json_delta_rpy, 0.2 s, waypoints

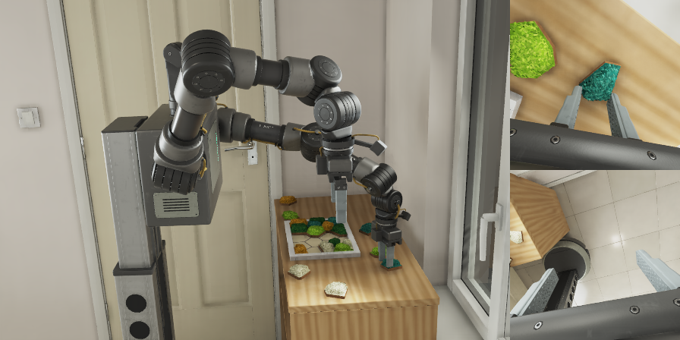R 449 -446 433, 0 0 -100, 0 -100 0, 110. L 647 103 29, 0 0 -100, 35 -93 0, 36. Base. Camera 344 -1633 895, -6 95 -30, 100 4 -5

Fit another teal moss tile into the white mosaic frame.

{"right": {"position": {"x": 0.0, "y": -0.1, "z": 0.0}}, "left": {"position": {"x": -0.4, "y": 0.7, "z": 8.8}, "grip": 0.22}}
